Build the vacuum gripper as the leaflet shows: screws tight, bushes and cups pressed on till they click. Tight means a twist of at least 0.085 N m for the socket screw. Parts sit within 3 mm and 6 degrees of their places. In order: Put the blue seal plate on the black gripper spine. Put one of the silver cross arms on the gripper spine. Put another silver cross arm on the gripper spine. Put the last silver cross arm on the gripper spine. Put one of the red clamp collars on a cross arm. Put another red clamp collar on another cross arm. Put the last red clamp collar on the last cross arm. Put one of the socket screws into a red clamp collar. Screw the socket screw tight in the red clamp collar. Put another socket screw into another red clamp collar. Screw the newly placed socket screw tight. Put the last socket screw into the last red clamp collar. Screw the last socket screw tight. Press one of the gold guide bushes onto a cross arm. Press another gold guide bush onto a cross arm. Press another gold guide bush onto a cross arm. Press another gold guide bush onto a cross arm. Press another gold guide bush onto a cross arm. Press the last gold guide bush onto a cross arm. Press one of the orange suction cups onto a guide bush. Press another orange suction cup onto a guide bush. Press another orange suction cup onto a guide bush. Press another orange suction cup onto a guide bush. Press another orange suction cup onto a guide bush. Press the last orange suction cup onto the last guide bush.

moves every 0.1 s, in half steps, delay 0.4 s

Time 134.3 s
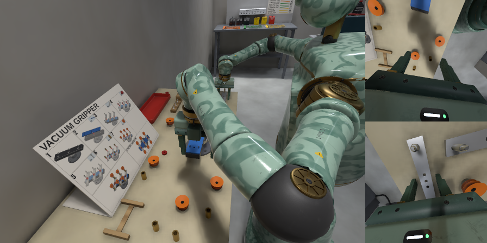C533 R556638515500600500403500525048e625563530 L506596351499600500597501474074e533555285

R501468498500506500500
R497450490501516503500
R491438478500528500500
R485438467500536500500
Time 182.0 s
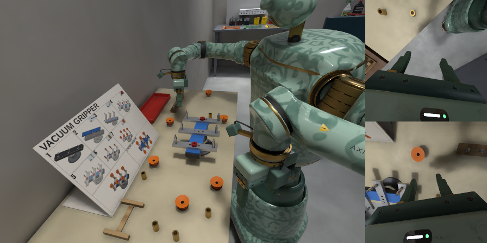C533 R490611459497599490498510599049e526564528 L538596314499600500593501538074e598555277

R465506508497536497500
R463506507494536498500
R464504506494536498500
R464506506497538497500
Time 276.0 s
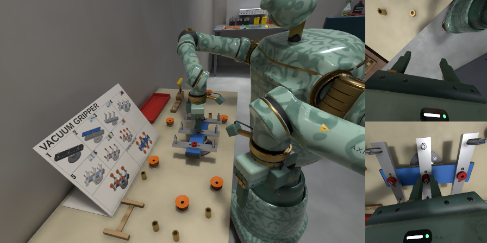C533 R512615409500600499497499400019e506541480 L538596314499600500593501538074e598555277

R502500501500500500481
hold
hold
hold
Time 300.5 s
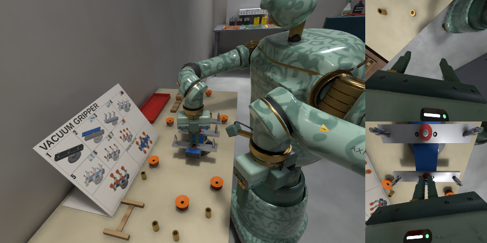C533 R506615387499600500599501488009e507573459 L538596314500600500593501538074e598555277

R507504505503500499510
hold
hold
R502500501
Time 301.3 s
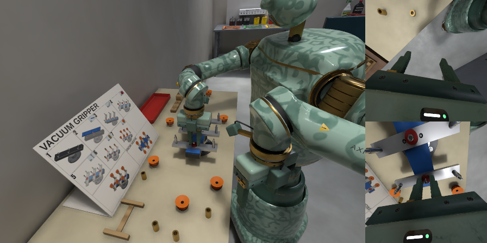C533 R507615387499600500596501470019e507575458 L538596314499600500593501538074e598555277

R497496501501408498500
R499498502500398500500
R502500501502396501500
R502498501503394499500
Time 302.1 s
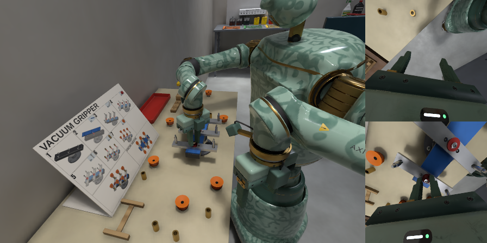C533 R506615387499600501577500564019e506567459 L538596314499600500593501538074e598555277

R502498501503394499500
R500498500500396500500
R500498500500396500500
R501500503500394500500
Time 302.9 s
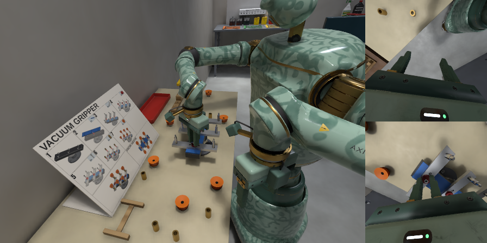C533 R506615387499600500432499573019e506556459 L538596314499600500593501538074e598555277

R502500501501394498500
R500498500501396498500
R500498500503396499500
R500498500502394501500
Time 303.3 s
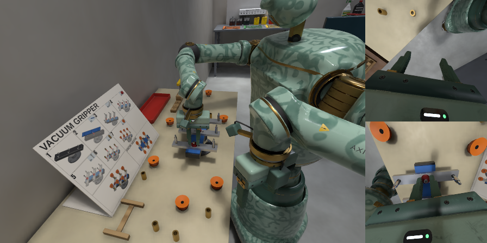C533 R506615387499600501400499501019e506551459 L538596314499600500593501538074e598555277

R502500501500394500500e501494498
R501500503501396498500
R499498502503404499500
R500498500502440501500
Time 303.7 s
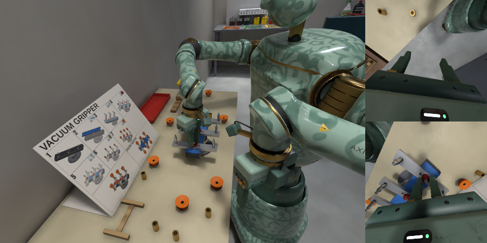C533 R506615387499600501431500428019e507547458 L538596314499600500593501538074e598555277

R503500499500480500500
hold
R499498502
R499498502500500500481
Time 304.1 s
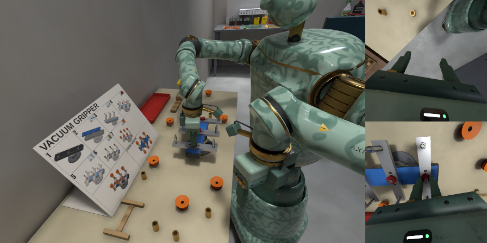C533 R506615387499600501497501400019e507545458 L538596314499600500593501538074e598555277

hold
hold
hold
R502500501500508500500
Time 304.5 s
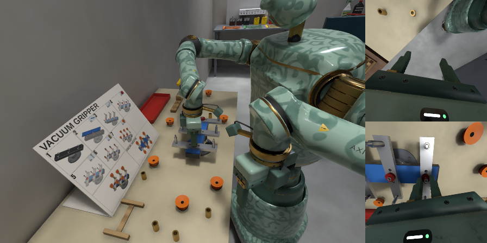C533 R506615387499600500501500400018e507544458 L538596314499600500593501538074e598555277

R502500501500544500500
R502500501498582499500
R502500501497600501500
R500500500499602502500
R501500498497602501500
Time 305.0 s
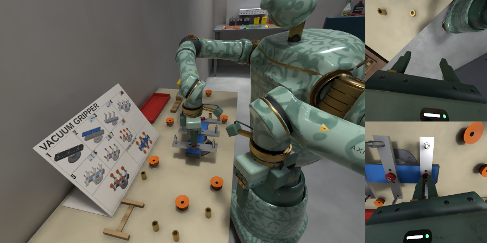C533 R506615387499600500499500400009e507544458 L538596314499600500593501538074e598555277

R501500498497604501500e496522505
R501500498497604501500
R501500498497602501500
R501500498497602501500
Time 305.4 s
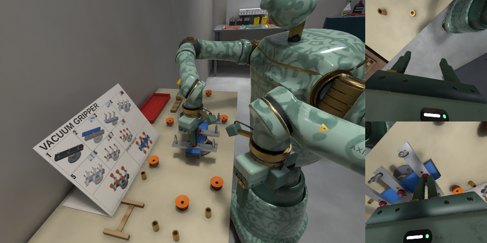C533 R506615387500600501434500425009e507547458 L538596314499600500593501538074e598555277

R501500498497602501500
R501500498497602501500
R499500497499602502500
R499500497499602502500e498526499
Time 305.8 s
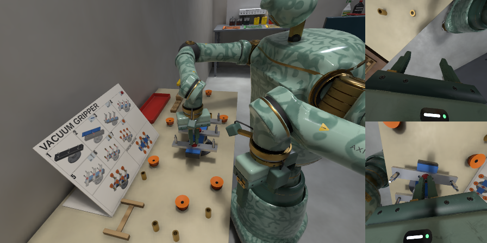C533 R506615387500600501400500495009e506551459 L538596314499600500593501538074e598555277

R499500497499602504500
R498500499497602503500
R498500499497604501500
R498500499497604501500
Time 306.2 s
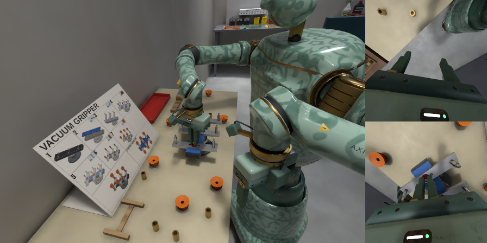C533 R506615387500600501426500567009e506554459 L538596314499600499593501538074e598555277

R498500499499602502500
R498500499497602501500
R500500500497604501500
R500500500499602502500e503534497
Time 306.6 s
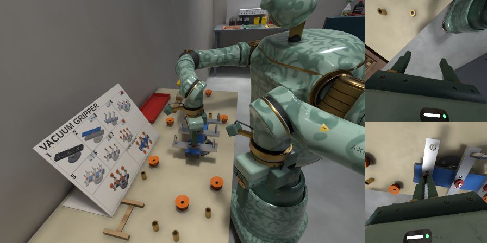C533 R506615387500600501496499600009e505560460 L538596314499600500593501538074e598555277

R500500500499602502500
R500502500497604501500
R500502500497602501500
R500502500497602501500
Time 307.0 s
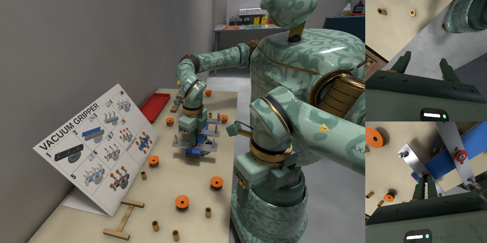C533 R506615387500600500569500572009e506565459 L538596314499600500593501538074e598555277

R500502500497596501500
R500502500497558501500
R500502500498518499500
R500502500500502500500
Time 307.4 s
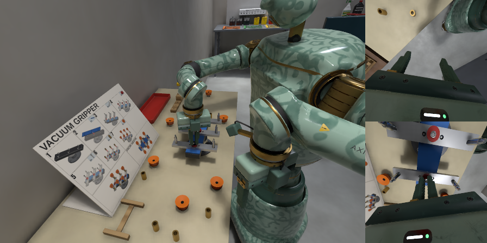C533 R506615387499600501600501502008e507571458 L538596314499600500593501538074e598555277

hold
R500502500500498500511
hold
hold
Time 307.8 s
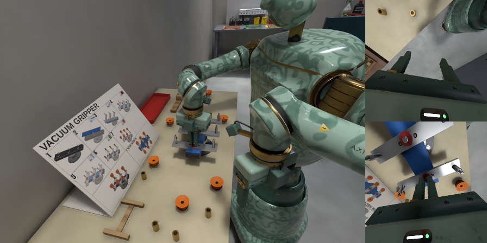C533 R506615387500600500590500457008e507575458 L538596314499600500593501538074e598555277

R502498501
R502498501500496500500
R502498501500484500500
R502498501500466500500
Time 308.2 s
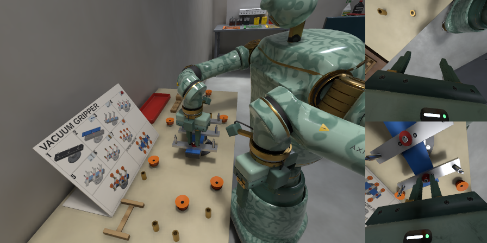C533 R506615387500600500590500457019e507575458 L538596314499600500593501538074e598555277

R500498500500434500500
R499498502502406501500
R501498503503396499500
R502498501501394498500
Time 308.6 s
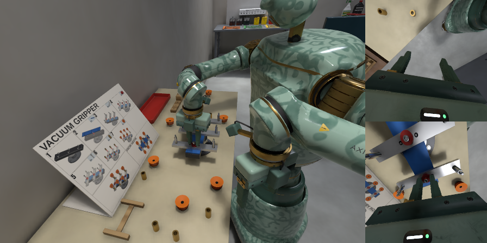C533 R506615387500600500592500462019e507575458 L538596314499600500593501538074e598555277

R500500500501394498500
R500498500500394500500e497478501
R502498501500394500500
R502500501503394499500
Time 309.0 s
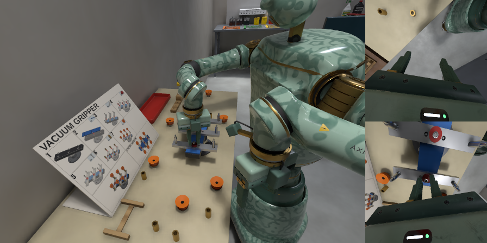C533 R506615387500600501597500525019e506569459 L538596314499600500593501538074e598555277

R500498500503392499500
R500498500500392500500
R502498501500394500500
R502498501501394498500
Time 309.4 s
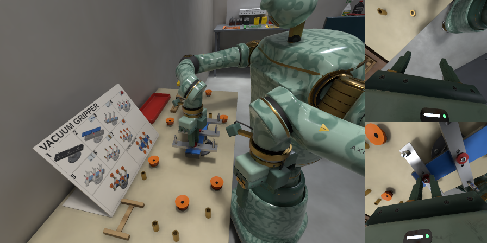C533 R506615387500600500548500588019e505563460 L538596314499600500593501538074e598555277

R500498500501394498500e501484503
R500498500500394500500
R501500503502394501500
R502500501503392499500
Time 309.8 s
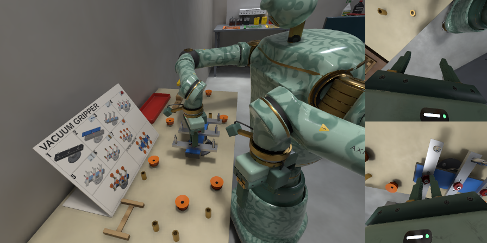C533 R506615387499600500467499595019e505557460 L538596314499600500593501538074e598555277

R500498500501392498500
R500498500501394498500
R502498501500394500500
R502498501500394500500
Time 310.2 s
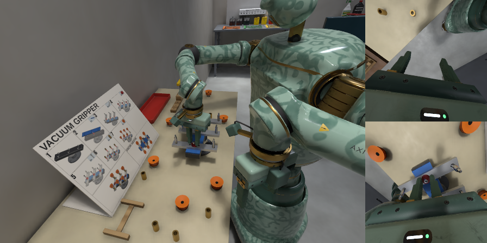C533 R506615387499600501408499540019e506553459 L538596314499600500593501538074e598555277

R500498500503394499500e502492501
R500500500503394499500
R500500500501394498500
R502498501501400498500
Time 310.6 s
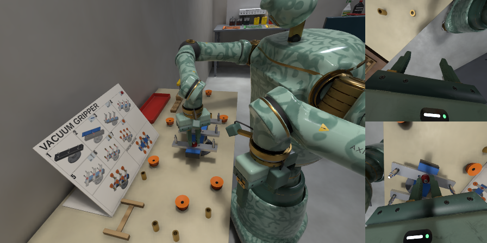C533 R506615387499600500408500460019e506548459 L538596314499600500593501538074e598555277

R501498503500438500500
hold
R500500500500498500500
hold
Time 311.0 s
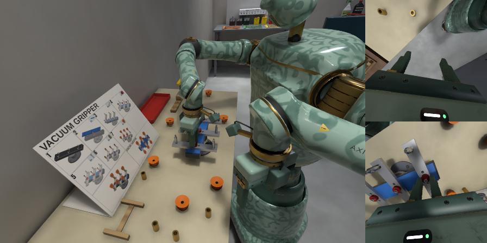C533 R506615387500600500467500406019e507546458 L538596314499600500593501538074e598555277

R502498501500500500480
hold
R500498500
hold
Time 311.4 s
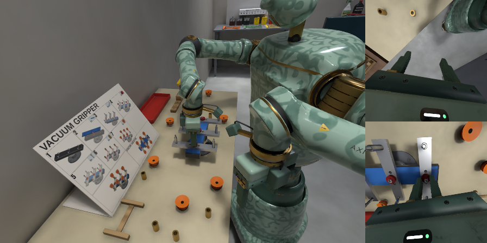C533 R506615387500600500494500400019e507545458 L538596314499600500593501538074e598555277

R500498500500508500500
R500498500500544500500
R500498500499584502500
R500498500499600502500
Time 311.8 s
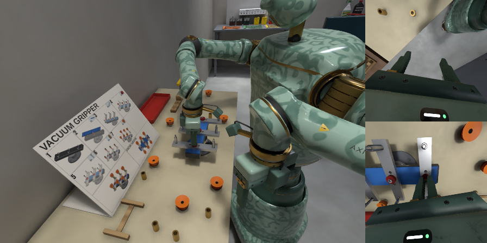C533 R506615387500600500495500400008e507545458 L538596314499600500593501538074e598555277

R500498500499602502500
R500500500497602501500
R500500500497602501500
R500500500499602502500e497522503
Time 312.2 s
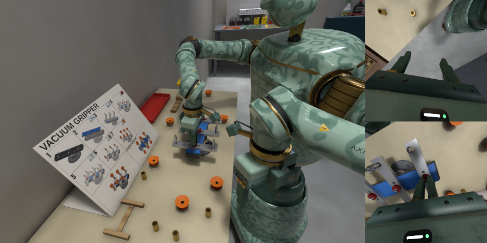C533 R506615387500600501453500412008e507546458 L538596314499600500593501538074e598555277

R500500500499604502500
R500500500497604501500
R500500500497602501500
R500500500499602502500
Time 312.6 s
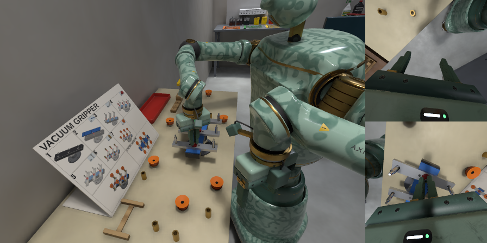C533 R506615387500600501404500472008e506548459 L538596314499600500593501538074e598555277

R500500500499602502500
R500500500499602502500
R500500500499602502500
R500500500499604502500e499528504
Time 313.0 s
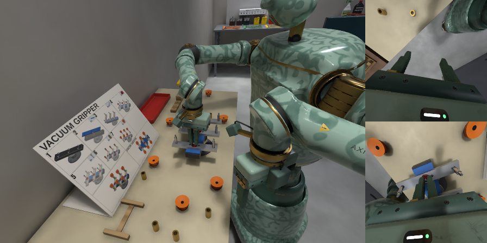C533 R506615387500600500413500549008e506553459 L538596314499600500593501538074e598555277

R500500500499604502500
R500500500497602501500
R500500500497602501500
R500500500499602502500
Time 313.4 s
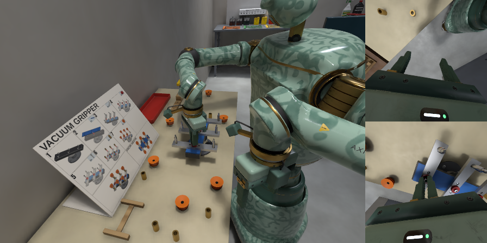C533 R506615387500600501473499596008e506557460 L538596314499600500593501538074e598555277

R500500500499602502500
R500500500497604501500
R500500500497604501500
R500500500497602501500
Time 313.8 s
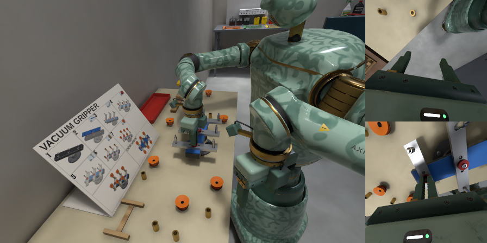C533 R506615387500600501550500586008e505563460 L538596314499600500593501538074e598555277

R500500500497602501500e506534496
R500500500497602501500
R500500500497594501500
R500500500500558500500
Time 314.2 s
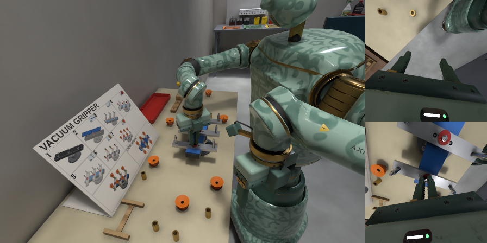C533 R506615387500600501597500524008e506568459 L538596314499600500593501538074e598555277

R500500500500520500500
hold
hold
R500500500500500500511
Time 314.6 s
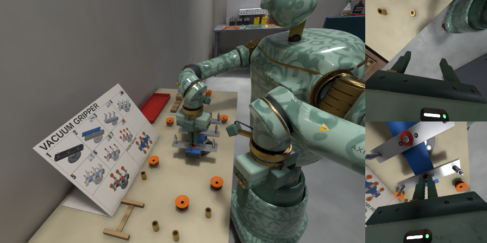C533 R506615387500600501589501454008e507574458 L538596314499600500593501538074e598555277

hold
hold
hold
R502500501499496502500
R502498501500484500500
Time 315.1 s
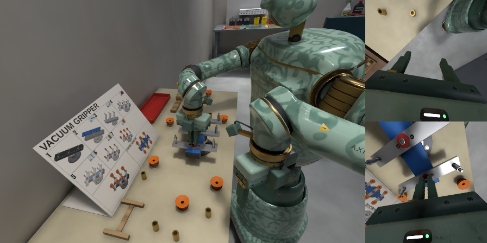C533 R506615387500600501587501451013e507575458 L538596314499600500593501538074e598555277

R502498501500466500500
R500498500500438500500
R500498500501412498500
R502498501501402498500
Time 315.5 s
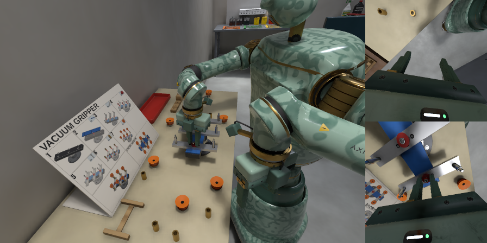C533 R506615387499600501588501452019e507575458 L538596314499600500593501538074e598555277

R502498501500400500500
R500498500502400501500
R500498500503400499500e497480501
R502498501501400498500
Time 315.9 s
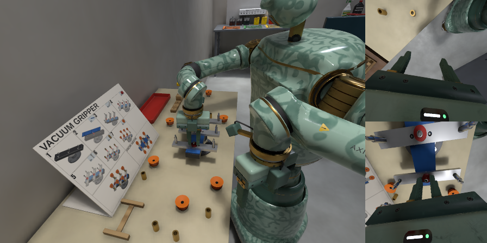C533 R506615387500600500600500495019e507571459 L538596314499600500593501538074e598555277

R501500503500400500500
R502498501500400500500
R500498500503402499500
R500498500503402499500
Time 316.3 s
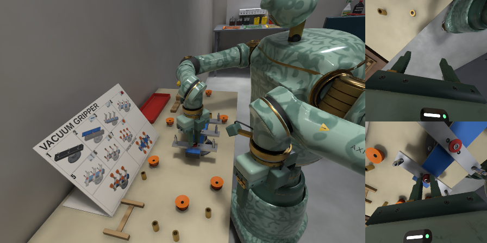C533 R506615387500600501575500567019e506565459 L538596314499600500593501538074e598555277

R500500500500400500500
R500498500500400500500
R501498503501400498500
R502498501501400498500
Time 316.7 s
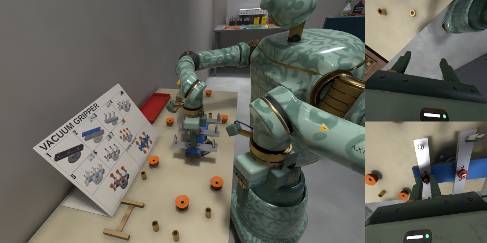C533 R506615387500600501507499600019e505560459 L538596314499600500593501538074e598555277

R500498500500400500500e501490498
R502500501500400500500
R502500501501400498500
R500498500503402499500
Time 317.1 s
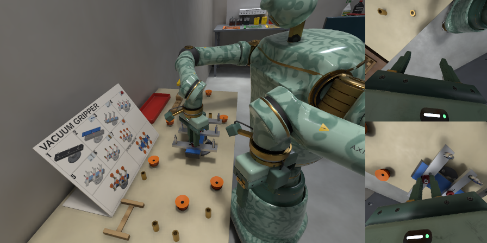C533 R506615387500600501435499576019e506554459 L538596314499600500593501538074e598555277

R500498500502402501500
R500498500500400500500
R502500501501400498500
R500498500501400498500
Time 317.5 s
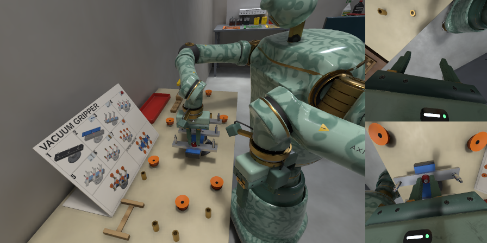C533 R506615387500600500400500509019e506551459 L538596314499600500593501538074e598555277

R500498500501400498500
R502498501500400500500
R501500503502408501500
R499500502502444501500
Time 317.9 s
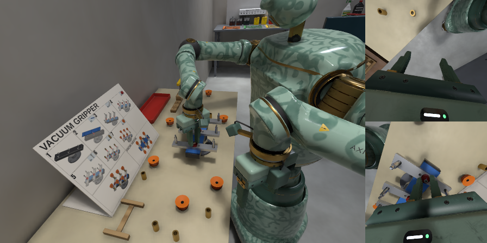C533 R506615387500600500422500438019e507547458 L538596314499600500593501538074e598555277

R500498500500480500500
hold
hold
R502500501500502500481
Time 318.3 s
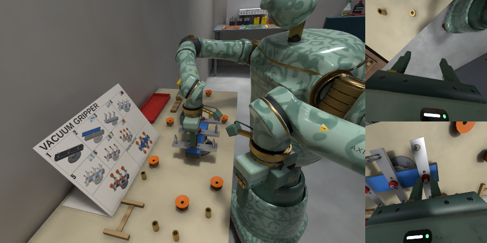C533 R506615387499600500486500401019e507544458 L538596314499600500593501538074e598555277

hold
hold
R500498500
R500498500500508500500
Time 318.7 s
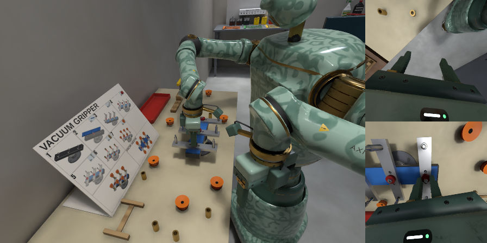C533 R506615387499600500495500400019e507544458 L538596314499600500593501538074e598555277

R500498500500544500500
R500498500500582500500e497516503
R500500500497600501500
R500500500497602501500
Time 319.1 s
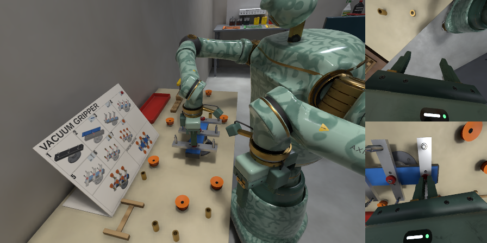C533 R506615387500600500494500400008e507544458 L538596314499600500593501538074e598555277

R500500500497602501500
R500500500497602501500
R500500500497604501500
R500500500499604502500
